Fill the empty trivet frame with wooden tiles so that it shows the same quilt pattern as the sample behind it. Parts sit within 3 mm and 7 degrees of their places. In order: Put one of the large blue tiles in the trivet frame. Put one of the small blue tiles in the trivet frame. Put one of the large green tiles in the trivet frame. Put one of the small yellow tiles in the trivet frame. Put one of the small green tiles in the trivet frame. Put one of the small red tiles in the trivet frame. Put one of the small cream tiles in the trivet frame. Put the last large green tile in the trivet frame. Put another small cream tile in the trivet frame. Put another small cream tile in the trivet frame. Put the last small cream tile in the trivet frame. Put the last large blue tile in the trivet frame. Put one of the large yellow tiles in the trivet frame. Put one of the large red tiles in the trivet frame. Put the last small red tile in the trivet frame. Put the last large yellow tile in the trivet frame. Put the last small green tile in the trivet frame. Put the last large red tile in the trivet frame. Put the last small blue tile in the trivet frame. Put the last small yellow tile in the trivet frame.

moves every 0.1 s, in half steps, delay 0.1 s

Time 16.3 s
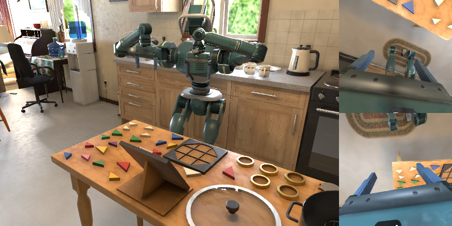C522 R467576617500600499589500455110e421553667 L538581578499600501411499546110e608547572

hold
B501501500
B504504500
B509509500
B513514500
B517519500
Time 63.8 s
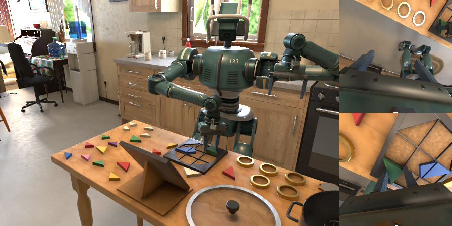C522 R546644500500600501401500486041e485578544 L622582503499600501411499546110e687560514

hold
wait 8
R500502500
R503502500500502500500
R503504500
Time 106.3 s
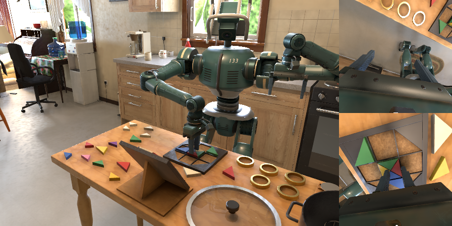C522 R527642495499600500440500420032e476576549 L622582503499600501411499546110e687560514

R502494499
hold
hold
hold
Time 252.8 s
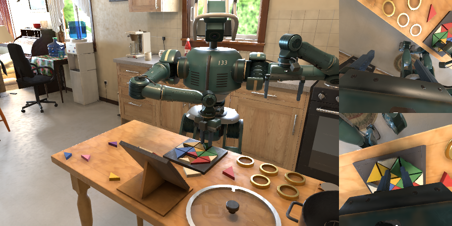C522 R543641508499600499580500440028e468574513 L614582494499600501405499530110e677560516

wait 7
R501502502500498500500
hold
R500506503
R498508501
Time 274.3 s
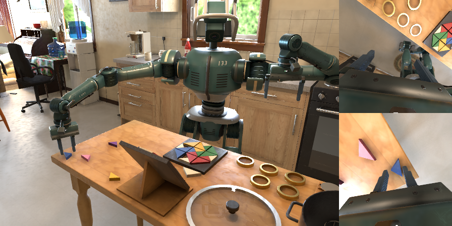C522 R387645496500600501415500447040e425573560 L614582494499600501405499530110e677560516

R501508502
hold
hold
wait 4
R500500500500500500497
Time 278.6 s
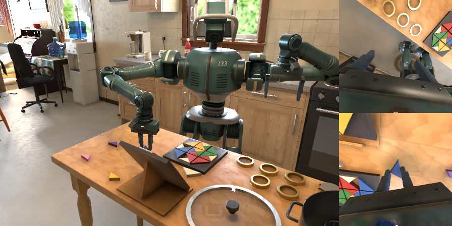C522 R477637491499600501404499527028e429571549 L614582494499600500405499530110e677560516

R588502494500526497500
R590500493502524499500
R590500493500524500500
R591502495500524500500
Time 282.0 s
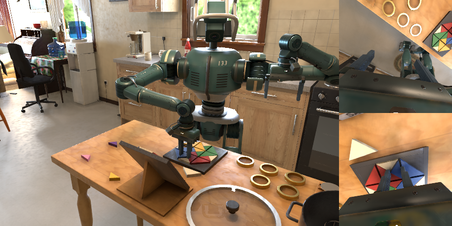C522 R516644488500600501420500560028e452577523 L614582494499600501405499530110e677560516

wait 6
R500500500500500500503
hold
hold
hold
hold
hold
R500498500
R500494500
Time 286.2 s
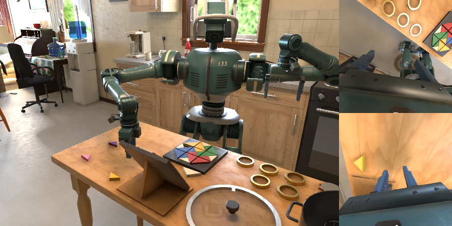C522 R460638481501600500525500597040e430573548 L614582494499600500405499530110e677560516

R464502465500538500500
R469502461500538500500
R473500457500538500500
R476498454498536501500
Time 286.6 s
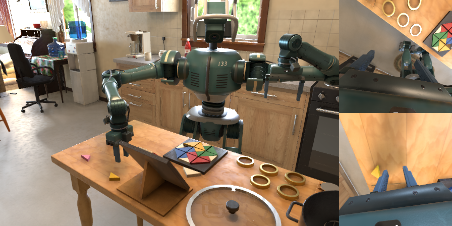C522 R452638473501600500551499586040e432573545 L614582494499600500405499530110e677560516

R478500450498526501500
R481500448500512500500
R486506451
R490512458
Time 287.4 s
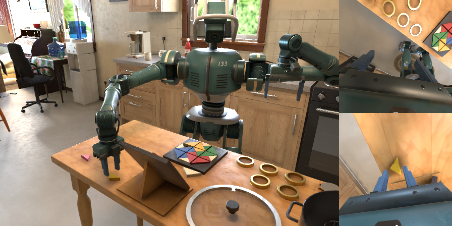C522 R446643456501600500564499577040e444576530 L614582494499600500405499530110e677560516

R499522498
R499516498
R500508500
hold
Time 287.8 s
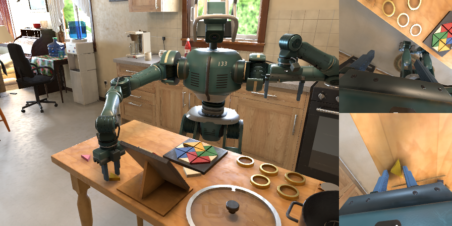C522 R446647455501600500564500577040e445578529 L614582494499600501405499530110e677560516

R500500500
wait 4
R500500500500500500497
hold
R500500500500500500497
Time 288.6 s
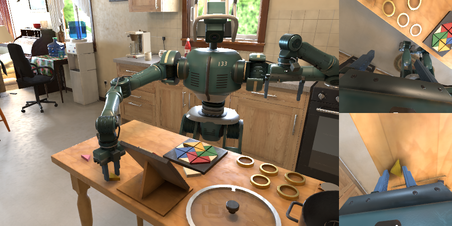C522 R446647455501600499564500577037e445579529 L614582494499600501405499530110e677560516

hold
R500500500500500500497
hold
R500500500500500500497
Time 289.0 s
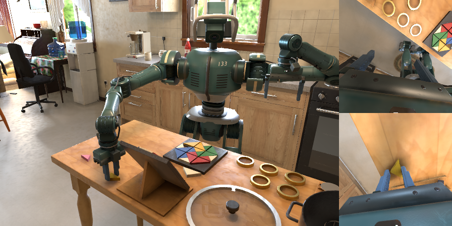C522 R446647455501600499564500577032e445579529 L614582494499600501405499530110e677560516

hold
R500500500500500500497
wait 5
R500490500
R501478502
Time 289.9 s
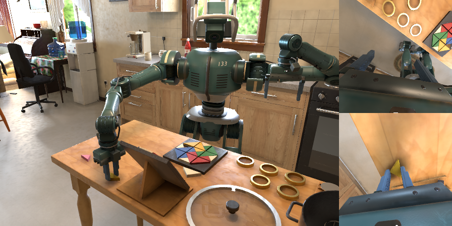C522 R446647455501600499564500577028e445579529 L614582494499600501405499530110e677560516

R505470506
R512468516
R522470528500498500500
R531474542500496500500
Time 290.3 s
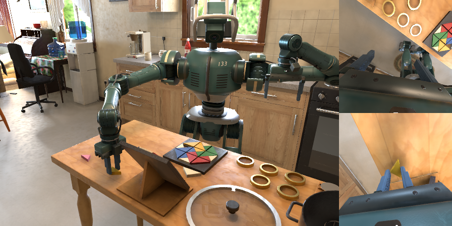C522 R448640458501600499564500577028e443576531 L614582494499600501405499530110e677560516

R537482555
R538490562502496499500
R538496565502496499500
R537500561502496499500
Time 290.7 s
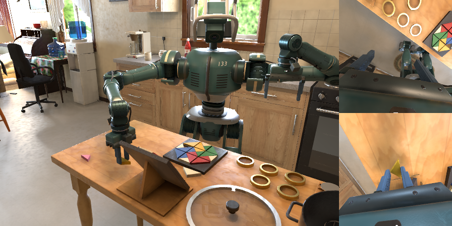C522 R456637469501600499562500579028e435574539 L614582494499600501405499530110e677560516

R531502550
R524502537503498500500
R513502521
hold
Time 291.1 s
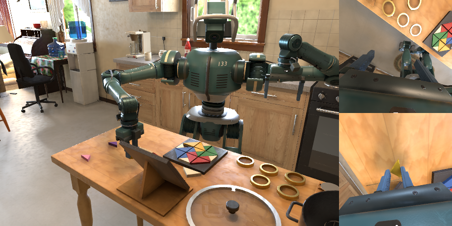C522 R462637479500600500560500580028e431574546 L614582494499600501405499530110e677560516

hold
hold
B498502500
B494506500
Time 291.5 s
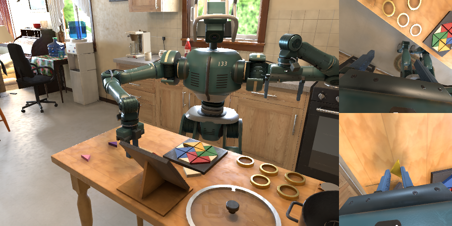C522 R462637479501600500560499580028e431574546 L614582494499600501405499530110e677560516

B487511500
B481517500
B475523500
B471528501
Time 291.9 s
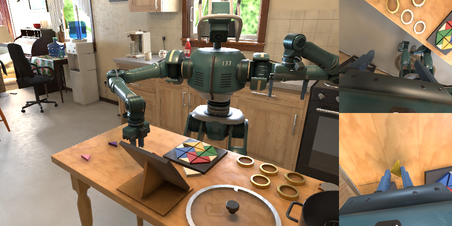C522 R469637484501600500560499580028e436574550 L621582498499600501405499530110e682560519

B467531501
B464533501
B462535500
B462536501
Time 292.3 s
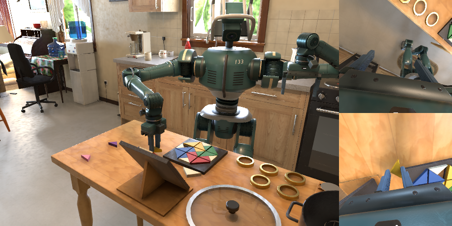C522 R487637493501600500560499580028e453574559 L639582508499600501405499530110e699560529

B463535501
B465532501
R500500500 B468529500
B472526500
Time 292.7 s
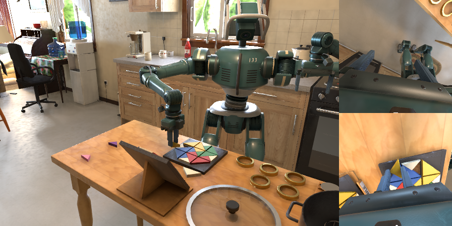C522 R507637504501600500560499580028e473574569 L659582519499600500404499530110e719560540

B477522500
B483516501
B489510501
B495505500
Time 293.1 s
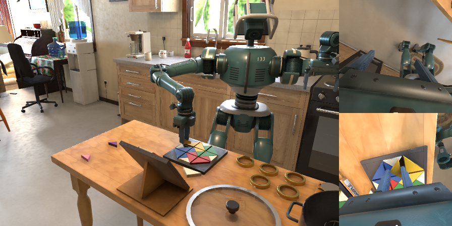C522 R518637510501600500560500580028e485574576 L670582526499600500404499529110e731560548

hold
hold
hold
hold
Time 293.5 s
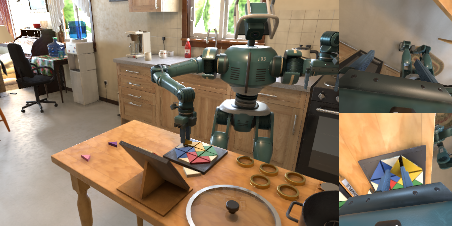C522 R518637510501600500560499580028e487574577 L670582526499600501404499529110e733560548

hold
R503502503
R507504505
R507508505
R505512503
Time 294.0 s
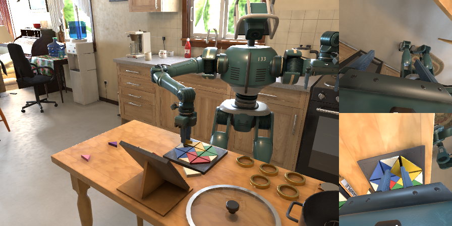C522 R519638511501600500560499580028e486574577 L670582526499600501404499529110e733560548

R503514500
R500512500
R500510500
R500508500
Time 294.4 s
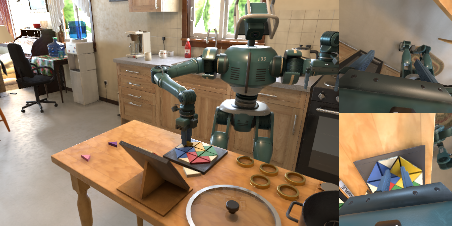C522 R520640511501600500560499580028e487575577 L670582526499600501404499529110e733560548

hold
R500502500
hold
hold
hold
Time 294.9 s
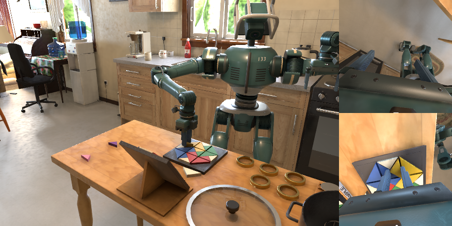C522 R520641511501600500560499580028e487576577 L670582526499600501404499529110e733560548

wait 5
R499502498
R497504500
R498508501
R498510501
R500510500
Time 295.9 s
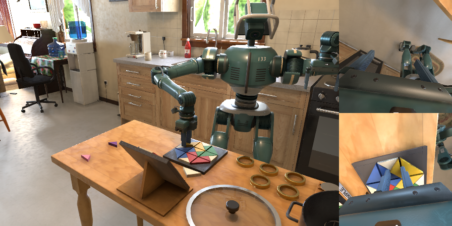C522 R520643511501600500560499580028e487576577 L670582526499600501404499529110e733560548

R500508500
hold
R500502500
hold
hold
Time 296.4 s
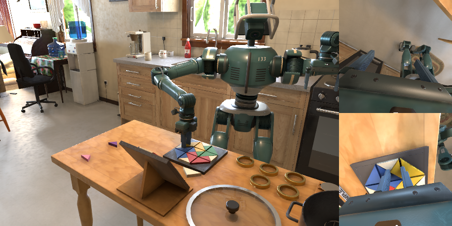C522 R520644511501600500560499580028e487577577 L670582526499600501404499529110e733560548

hold
hold
hold
hold
hold
hold
hold
R500500500500498500500
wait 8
R503500500
hold
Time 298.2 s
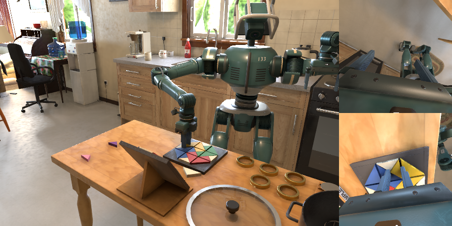C522 R520644511501600500559499581028e487577577 L670582526499600501404499529110e733560548

R500500500
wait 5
R500500500500500500504
hold
hold
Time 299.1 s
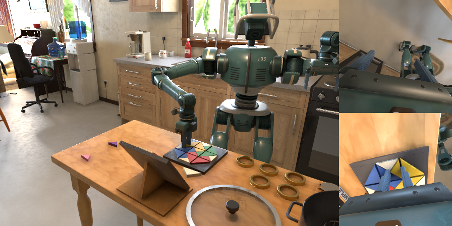C522 R520644511501600500559499581032e487577577 L670582526499600501404499529110e733560548

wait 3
R500498500
R500494500
R500488500
R500486500
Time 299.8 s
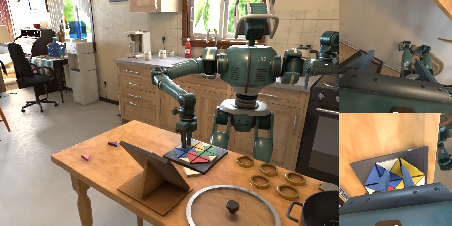C522 R520644511501600500559499581032e487576577 L670582526499600501404499529110e733560548

R500486500
R500490500
R502494499
hold
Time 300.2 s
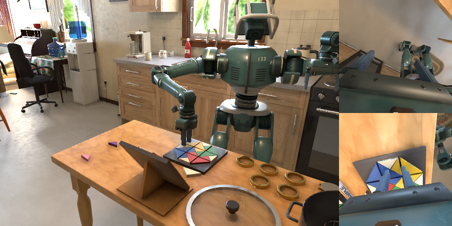C522 R520641511501600500559499581032e487575577 L670582526499600501404499529110e733560548

hold
hold
R497480503500500500540
R494458505500502500540
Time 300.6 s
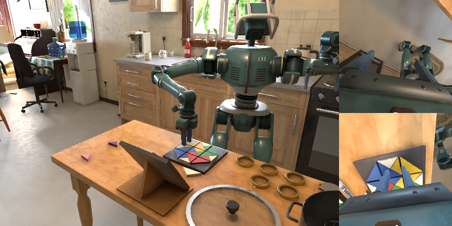C522 R520640511501600500559499581033e487575577 L670582526499600501404499529110e733560548

R489444509500502500540
R486442518500500500540
R479442521500500500540
R477444525500500500540
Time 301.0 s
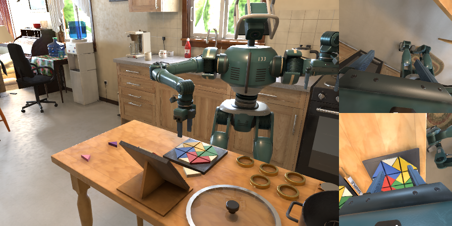C522 R517628514501600500560500580068e485571580 L670582526499600501404499529110e733560548

R473444527500500500537
R470446529
R470448532
R471450531
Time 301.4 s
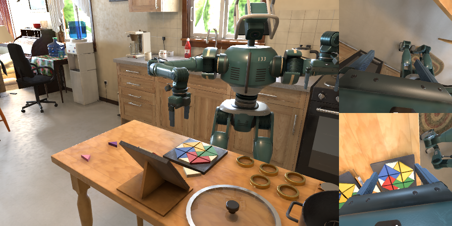C522 R511616520501600500560500580104e481567587 L670582526499600501404499529110e733560548

R470454532
R467460532
R467466532
R468468531
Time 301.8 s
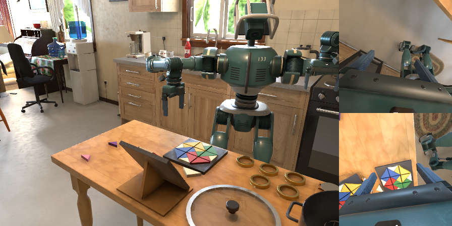C522 R504607527501600500560500580110e479564595 L670582526499600501404499529110e733560548

R476476524
R485486516
R492494509
hold
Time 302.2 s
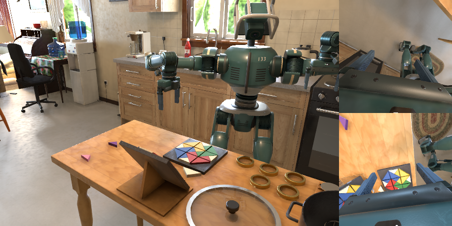C522 R500602532501600500560500580110e478563601 L670582526499600501404499529110e733560548

hold
hold
R500500500500502500500
hold
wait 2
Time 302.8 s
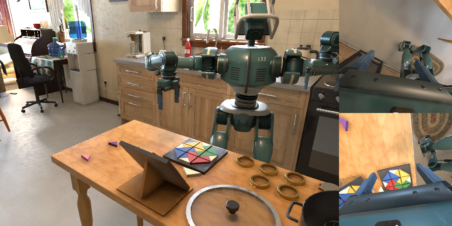C522 R500602532501600500560500580110e477563601 L670582526499600501404499529110e733560548

hold
hold
hold
hold
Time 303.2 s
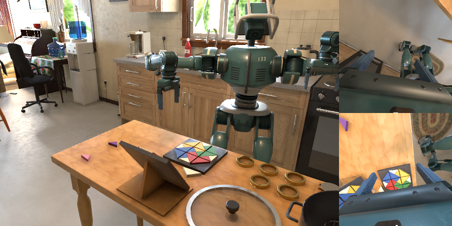C522 R500602532501600500560500580110e477563601 L670582526499600501404499529110e733560548

hold
hold
hold
hold
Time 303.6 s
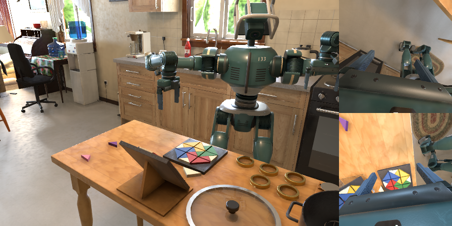C522 R500602532501600500560500580110e477563601 L670582526499600501404499529110e733560548

done
